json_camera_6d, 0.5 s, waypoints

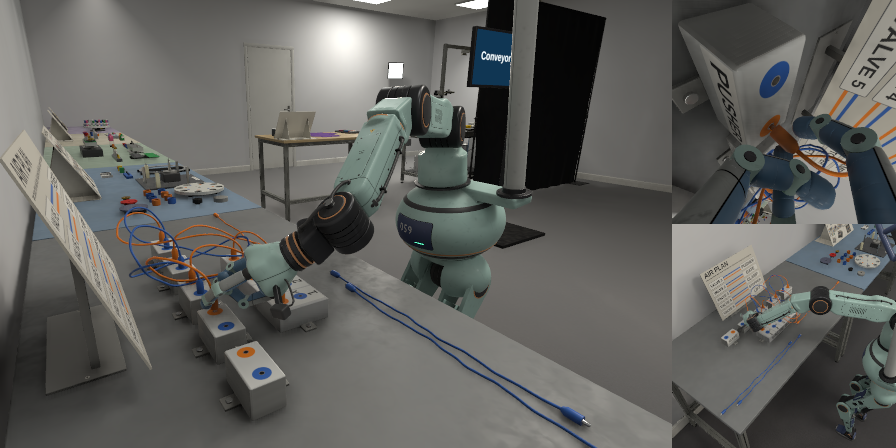R -199 128 666, -84 52 17, -54 -81 -23, 26, tips 0 29 103, 15 8 146, -16 8 147. Base. Camera 390, 1 -95 -30
{"arm": {"position": [-0.199, 0.128, 0.666], "rotation": [-0.020, 0.281, -0.959, -0.542, -0.810, -0.226], "gripper": 0.026, "thumb": [0.000, 0.029, 0.103], "index": [0.015, 0.008, 0.146], "middle": [-0.016, 0.008, 0.147]}, "base": [0.000, 0.000, 0.000]}

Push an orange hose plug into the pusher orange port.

{"arm": {"position": [-0.193, 0.117, 0.664], "rotation": [-0.020, 0.280, -0.960, -0.541, -0.810, -0.225], "gripper": 0.026, "thumb": [0.000, 0.029, 0.102], "index": [0.015, 0.008, 0.146], "middle": [-0.015, 0.008, 0.147]}, "base": [0.000, 0.000, 0.000]}
